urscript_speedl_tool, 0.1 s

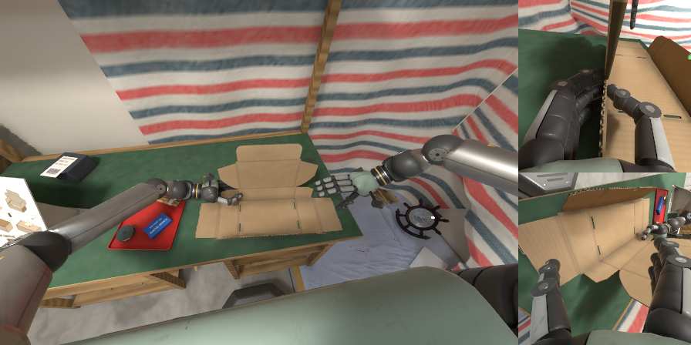R 245 512 311, -73 68 -7, -68 -73 6, 126, tips 0 -76 145, 23 74 147, 0 74 147, -23 74 147. L -80 590 383, 97 21 7, 8 -2 -100, 0, tips 0 10 143, 23 -7 147, 0 -5 145, -23 -3 145. Base. Head -10 50. Camera 1379, 0 77 64, 100 0 0

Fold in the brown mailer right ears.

speedl(in_tool([-0.034, -0.049, -0.027, -0.36, 0.12, 1.16]), a=5) # right
rq_move(0) # right
set_thumb([0.000, 0.000, 0.000]) # right
set_index([0.000, 0.000, 0.000]) # right
set_middle([0.000, 0.000, 0.000]) # right
set_ring([0.000, 0.000, 0.000]) # right
speedl(in_tool([0.000, 0.000, 0.000, 0.00, 0.00, 0.00]), a=5) # left
rq_move(255) # left
set_thumb([0.000, 0.000, 0.000]) # left
set_index([0.000, 0.000, 0.000]) # left
set_middle([0.000, 0.000, 0.000]) # left
set_ring([0.000, 0.000, 0.000]) # left
set_base([0.000, 0.000, 0.00])
set_head([0.00, 0.00])
